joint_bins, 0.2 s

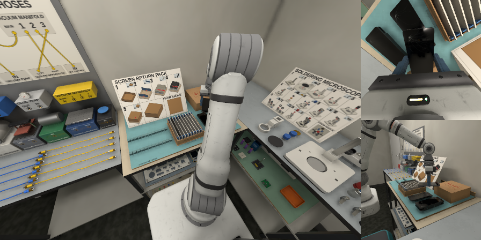R joints 33 21 101 0 58 -1, 492 -279 121, 0 0 -100, 52 85 0, 67. Torso joints 380. Base. Head -23 46. Camera -2 119 612, 64 -27 -72, -39 -92 0

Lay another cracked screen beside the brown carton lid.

127 134 119 128 131 157 142 128 128 128 128 128 128
